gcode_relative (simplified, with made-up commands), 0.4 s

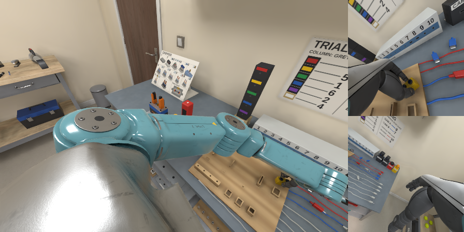R 369 -449 405, 0 0 -100, 100 0 0, 96, tips 15 -12 123, 21 106 124, 4 106 125. L 594 70 33, 0 0 -100, -78 -63 0, 8, tips 15 -30 124, 16 -62 126, 7 -44 71. Base. Head 61 40. Camera 87 74 584, 37 67 -65, 87 -49 0

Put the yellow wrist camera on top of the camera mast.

T2 G91 G1 X0.1 Y8.3 Z34.1 A0.0 B0.0 C-0.3 S0.0
T2 M100 (middle) 0.1 -0.1 -3.0
